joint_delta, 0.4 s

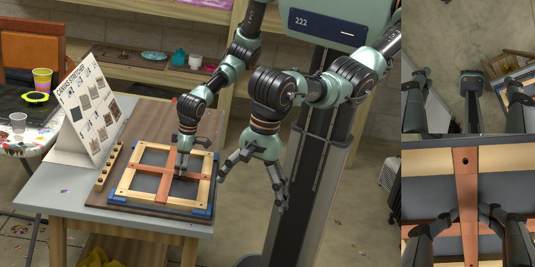R joints -22 13 96 12 -73 -27, 284 -312 52, 2 -1 -100, 87 48 1, 36, tips 0 -27 145, 12 26 146, -12 26 146. L joints 51 -15 52 -10 -104 100, 640 93 339, 0 0 -100, 0 -100 0, 126, tips 0 75 145, 12 -74 147, -12 -74 147. Torso joints 932. Base. Camera 1446 429 891, -77 -45 -45, -56 82 13

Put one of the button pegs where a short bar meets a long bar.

R488511547507466512505t500497501i500503501m500502500 B500500500
